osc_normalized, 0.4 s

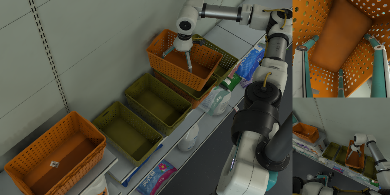R 365 -513 304, -1 0 -100, 19 98 0, 174, tips 0 -92 201, 83 46 200, -83 46 200. Base. Camera 162 447 1443, 20 -53 -82, -92 -39 2

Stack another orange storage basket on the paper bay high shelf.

[0.106, 0.444, 0.269, 0.006, 0.004, 0.191, -1.00, 0.000, -0.007, -0.005, 0.000, 0.007, -0.006, -0.003, 0.007, -0.004, 0.000, 0.000, 0.000]
